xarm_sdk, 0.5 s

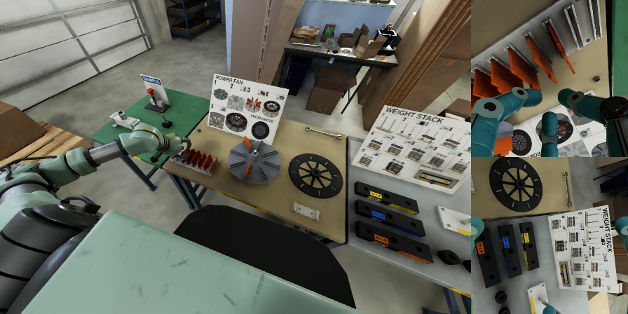R 402 -449 445, 62 26 -74, 67 -66 33, 142, tips 0 -82 147, 71 41 147, -71 41 147. L 466 403 117, 57 -4 -82, 8 100 0, 21, tips 0 19 146, 15 -9 146, -16 -9 147. Base. Head 19 52. Camera 94 24 677, 57 20 -79, 33 -94 0
right.set_servo_cartesian([402.2, -448.5, 444.9, 155.9, -35.6, 59.9])
right.set_gripper_position(850)
right.move_thumb(0.0, -81.8, 146.7)
right.move_index(70.8, 40.8, 146.7)
right.move_middle(-70.8, 40.8, 146.7)
left.set_servo_cartesian([466.2, 403.1, 117.5, 179.9, 34.6, 175.4])
left.set_gripper_position(125)
left.move_thumb(0.0, 19.1, 146.3)
left.move_index(15.4, -9.0, 146.5)
left.move_middle(-16.1, -9.1, 146.6)
base.move(0.0, 0.0, 0.0)
head.move(19.1, 52.4)

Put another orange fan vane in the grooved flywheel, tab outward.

right.set_servo_cartesian([402.4, -448.5, 444.7, 155.9, -35.6, 59.9])
right.move_index(70.7, 40.7, 146.8)
right.move_middle(-70.7, 40.7, 146.8)
left.set_servo_cartesian([466.4, 439.5, 93.4, 180.0, 34.7, 175.5])
left.set_gripper_position(127)
left.move_thumb(0.0, 19.1, 145.9)
left.move_index(15.0, -9.2, 146.5)
left.move_middle(-16.3, -9.1, 146.6)
